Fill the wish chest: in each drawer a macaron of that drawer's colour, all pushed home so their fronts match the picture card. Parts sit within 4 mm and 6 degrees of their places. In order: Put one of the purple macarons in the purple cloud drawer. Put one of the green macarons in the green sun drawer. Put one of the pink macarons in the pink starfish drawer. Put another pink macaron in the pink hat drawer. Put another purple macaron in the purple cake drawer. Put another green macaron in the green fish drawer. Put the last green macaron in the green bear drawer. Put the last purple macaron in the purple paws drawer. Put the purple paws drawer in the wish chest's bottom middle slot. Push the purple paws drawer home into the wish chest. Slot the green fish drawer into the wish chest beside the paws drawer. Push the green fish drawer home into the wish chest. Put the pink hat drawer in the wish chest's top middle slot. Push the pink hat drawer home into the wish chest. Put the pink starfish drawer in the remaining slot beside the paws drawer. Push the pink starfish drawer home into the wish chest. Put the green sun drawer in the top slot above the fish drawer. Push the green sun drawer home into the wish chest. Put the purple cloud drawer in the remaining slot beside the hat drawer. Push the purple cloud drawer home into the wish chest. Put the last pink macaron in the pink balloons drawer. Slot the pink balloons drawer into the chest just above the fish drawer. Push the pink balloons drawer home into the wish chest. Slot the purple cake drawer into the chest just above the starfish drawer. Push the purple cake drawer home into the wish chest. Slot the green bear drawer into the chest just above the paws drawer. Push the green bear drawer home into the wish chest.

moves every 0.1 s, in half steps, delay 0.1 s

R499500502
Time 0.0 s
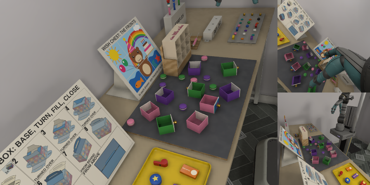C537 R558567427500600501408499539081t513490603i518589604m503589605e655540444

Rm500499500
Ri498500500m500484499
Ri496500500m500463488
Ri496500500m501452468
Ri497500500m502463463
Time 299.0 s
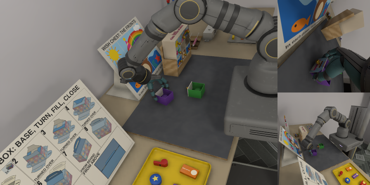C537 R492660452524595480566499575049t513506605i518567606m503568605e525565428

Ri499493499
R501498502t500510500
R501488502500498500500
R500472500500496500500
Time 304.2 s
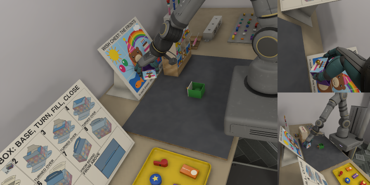C537 R484634455499594533400500496048t512506605i518566605m503567605e563533426

R524496510498454501500t501510499
R524496512499456502500
R527496515499456502500
R532496516501456502500e555520553
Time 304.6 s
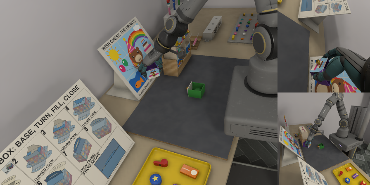C537 R488634456491594532404500472048t512507604i518567605m503567605e571535437

R536496517501454502500e549516540
R540498516500454500500e543512527
R544500517498454501500e536510519
R547500518498456501500e529508513
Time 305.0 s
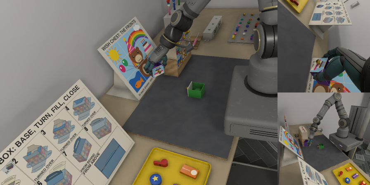C537 R493633458483594529413500450048t512507604i518567605m503567605e579537445

R555500520498456501500e526502503
R566500521500456500500e524498495
R586502524500458500500e520490482
R603502527500460500500e515484471
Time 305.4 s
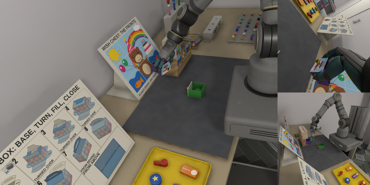C537 R501634461476594523428499431048t512507604i518567605m503567605e583538446

R617504531499464498500
R622504534499468498500
R622506542499474498500
R619506552499478498500e523502500
